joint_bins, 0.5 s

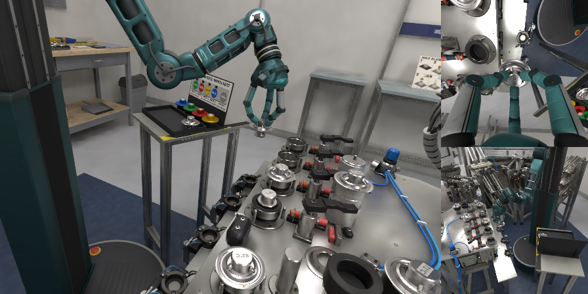R joints -4 23 103 -36 -101 -134, 517 -31 107, 1 -1 -100, -54 84 -1, 23, tips 0 -20 152, 17 10 151, -17 10 152. Torso joints 777. Base. Camera 313 -699 338, 13 89 -43, 99 -9 10

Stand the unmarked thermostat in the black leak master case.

74 86 190 126 113 115 14 128 128 128 128 128 128 128 128 128 128 128 128 128
